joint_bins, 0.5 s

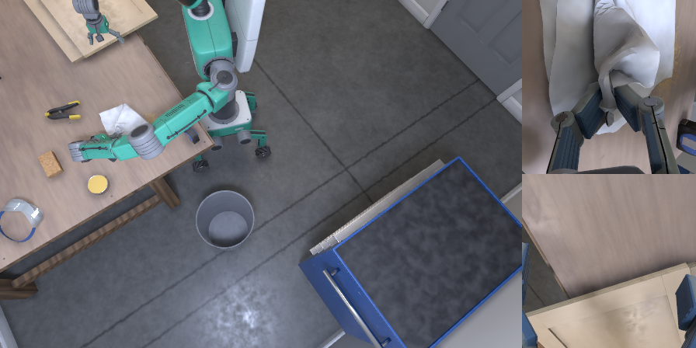R joints 101 28 93 104 -79 -96 -4, 463 -115 974, 0 0 -100, 98 -17 0, 114. L joints 99 34 49 67 -27 -86 -37, 511 276 814, -53 -46 -71, -54 -46 71, 3. Torso joints 237. Base. Camera 124 1041 2225, -13 -30 -95, -97 25 5

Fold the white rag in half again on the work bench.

128 128 128 128 128 128 128 250 126 124 129 118 129 123 125 39 128 128 128 128
